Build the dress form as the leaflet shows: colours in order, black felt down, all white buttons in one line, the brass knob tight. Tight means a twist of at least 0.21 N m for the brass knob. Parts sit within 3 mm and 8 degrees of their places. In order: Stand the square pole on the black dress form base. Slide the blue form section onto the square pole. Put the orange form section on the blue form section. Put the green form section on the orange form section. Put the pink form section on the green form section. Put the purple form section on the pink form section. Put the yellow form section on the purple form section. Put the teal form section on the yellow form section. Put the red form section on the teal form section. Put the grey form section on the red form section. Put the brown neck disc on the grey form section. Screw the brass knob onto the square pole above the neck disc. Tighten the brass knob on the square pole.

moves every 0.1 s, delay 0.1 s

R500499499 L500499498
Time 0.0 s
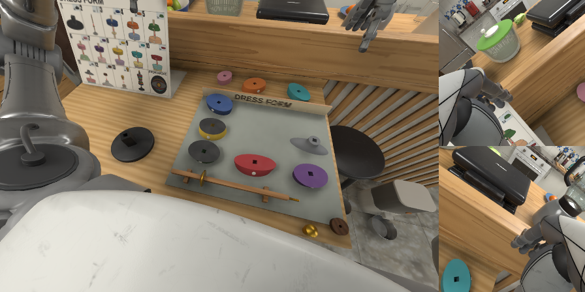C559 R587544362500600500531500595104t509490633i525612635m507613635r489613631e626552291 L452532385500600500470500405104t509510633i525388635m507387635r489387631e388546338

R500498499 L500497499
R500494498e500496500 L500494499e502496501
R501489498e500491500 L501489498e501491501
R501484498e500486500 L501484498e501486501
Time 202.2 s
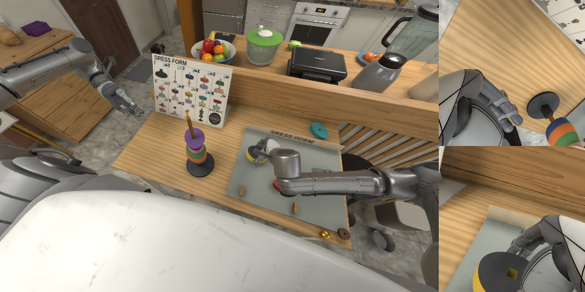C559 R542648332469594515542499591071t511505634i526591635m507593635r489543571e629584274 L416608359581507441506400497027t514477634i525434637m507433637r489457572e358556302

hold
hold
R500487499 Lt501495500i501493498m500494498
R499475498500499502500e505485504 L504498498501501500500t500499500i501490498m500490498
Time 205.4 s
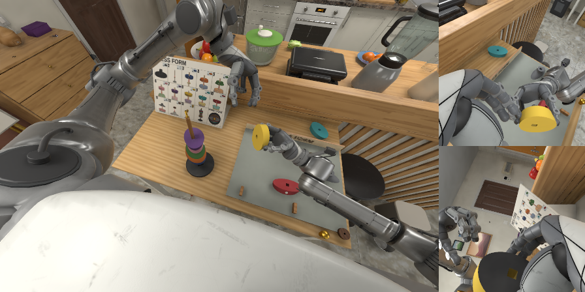C559 R534601322411457486479512597071t511505634i526591635m507593635r489543571e630608232 L521576336503575434416466458051t513483634i526415635m507416635r489457572e419573350

R495494497501496514500 L530493489510510495500e534501508
R496495498500497511500 L524495491508508496500
R496496498500498508500 L516497493506505497500
R496497498500499506500 L511497494504504497500
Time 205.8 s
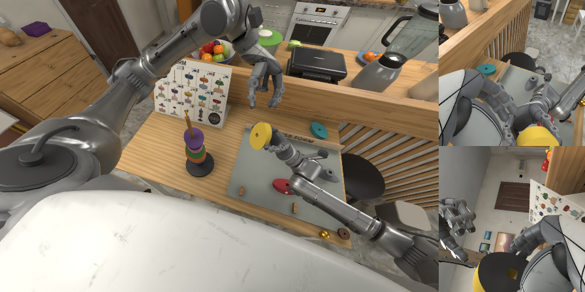C559 R533598321420442482473507596071t511505634i526591635m507593635r489543571e625613233 L532574333499582443409475466051t513483634i526415635m507416635r489457572e432572352

R497498498 L505498496502502498500
R498498498500500501500 L502499498501501499500
L500499499
hold
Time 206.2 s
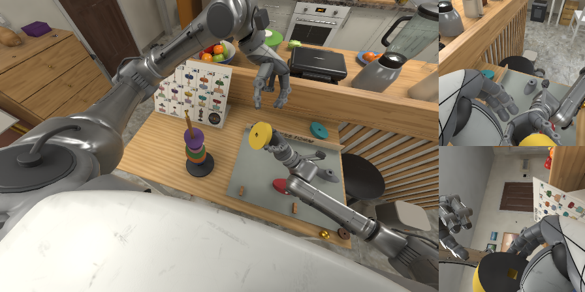C559 R533598321422440481472506596071t511505634i526591635m507593635r489543571e624615233 L534574332499584445408478468051t513483634i526415635m507416635r489457572e434572353

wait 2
R498499499
R498499500 L498499499
R498499500 L497499499
hold
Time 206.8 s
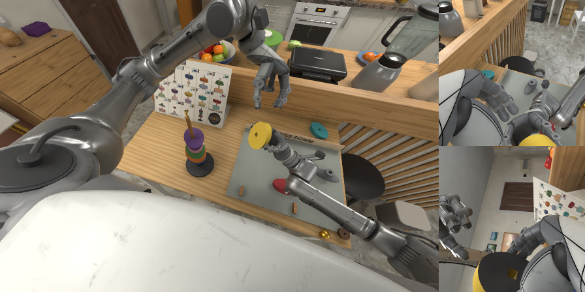C559 R533598321422440481472506596071t511505634i526591635m507593635r489543571e624615234 L533574332499584445408478468051t513483634i526415635m507416635r489457572e433572353

hold
hold
L500508494500501501500
L501516489500502502500
L501520486
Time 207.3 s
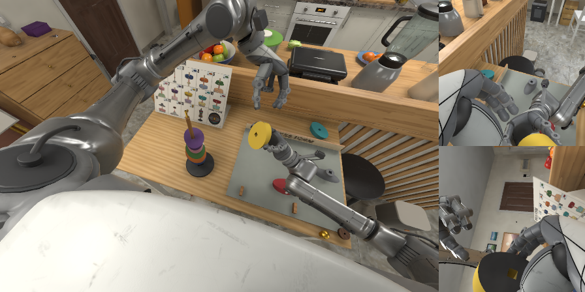C559 R533598321422440481472506596071t511505634i526591635m507593635r489543571e624615234 L533577331498583445408477469051t513483634i526415635m507416635r489457572e434574352

L500521485499501501500
L499519487
L498515490500500501500
L498510492
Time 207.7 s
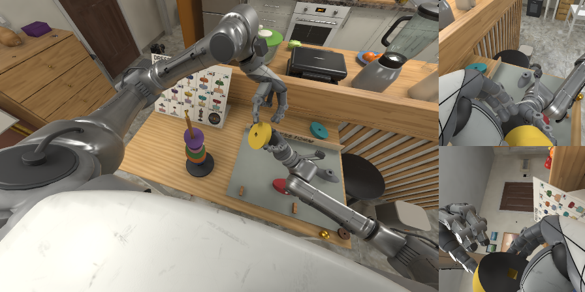C559 R533598321422440481472506596071t511505634i526591635m507593635r489543571e624615234 L534585325496583444408475470051t513483634i526415635m507416635r489457572e433579350

L499506494
L499504496
hold
L499500498
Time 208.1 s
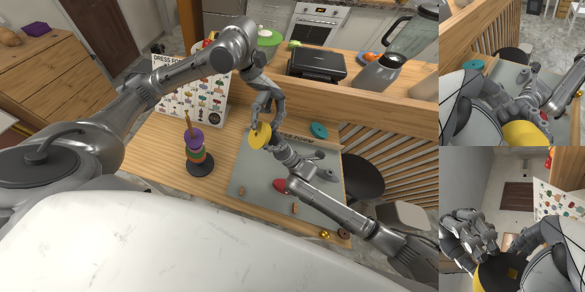C559 R533598321422440481472506596071t511505634i526591635m507593635r489543571e624615234 L533588323495583444408474470051t513483634i526415635m507416635r489457572e433581350

hold
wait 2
Lt503482500i500507501m500507501
Lt503484501i501506501m500507502
Lt503484500i501506501m500507502
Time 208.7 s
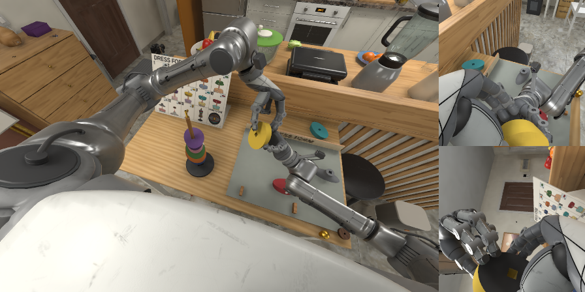C559 R533598321422440481472506596071t511505634i526591635m507593635r489543571e624615234 L533588323495583444408475470039t514475634i526419636m507419636r489457572e433581350

Lt501491500i500506501m500508501
Lt501492499i500507500m500510499
Lt502488498i499508500m500510498
Lt503485496i499509499m499511497
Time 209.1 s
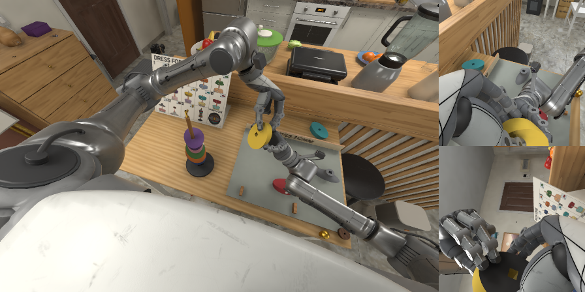C559 R533598321422440481472506596071t511505634i526590635m507592635r489543571e624615234 L533588323495583444408475470021t516465635i526427637m507428637r489457572e433581350

Lt503482495i499509499m499511497
Li499510498
hold
hold
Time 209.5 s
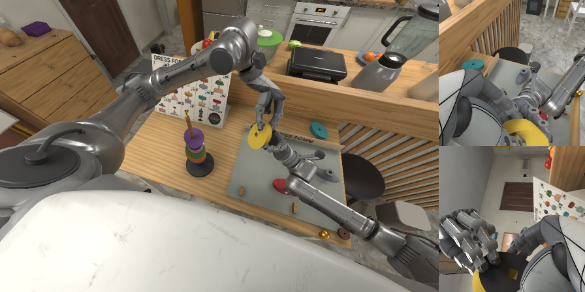C559 R533598321422440481472506596071t511505634i526590635m507592635r489543571e624615234 L533588323495583444408475470019t516465635i526429637m507430638r489457572e433580350

Li498509498
Rt499491500i500508500m500508500
Rt499496502i499501501m500514500
Rt500503503i497497501m500514500
Rt499494500i498498501m500514499
